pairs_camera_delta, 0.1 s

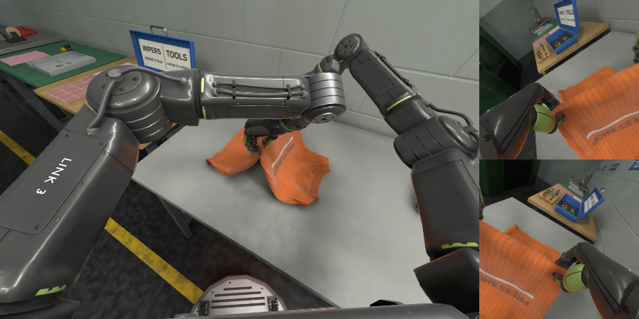R 172 -175 606, -11 73 67, -84 -43 33, 1, tips 17 41 123, 22 58 126, 3 58 125, -13 51 122, -28 52 109. L 62 -46 490, 4 56 83, 85 42 -32, 1, tips 14 -41 123, 17 -58 125, 3 -56 125, -13 -50 121, -28 -53 109. Base. Head -3 48. Camera 1325, 0 -67 -74

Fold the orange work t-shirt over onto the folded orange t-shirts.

R: position x=+1 y=-2 z=-2 rotation rx=+0.2 ry=+0.0 rz=+0.0 grip=-1 thumb thumb_x=+4 thumb_y=+32 thumb_z=-18 index index_x=-3 index_y=-23 index_z=-10 middle middle_x=+1 middle_y=-12 middle_z=-5 ring ring_x=+0 ring_y=-1 ring_z=+0 little little_x=+0 little_y=+0 little_z=+0 | L: position x=-1 y=-2 z=-2 rotation rx=+0.2 ry=+0.1 rz=+0.5 grip=-1 thumb thumb_x=+6 thumb_y=-32 thumb_z=-17 index index_x=+3 index_y=+22 index_z=-10 middle middle_x=+1 middle_y=+10 middle_z=-4 ring ring_x=+0 ring_y=+0 ring_z=+0 little little_x=+0 little_y=+0 little_z=+0 | base forward=+0 left=+0 turn_left=+0.0
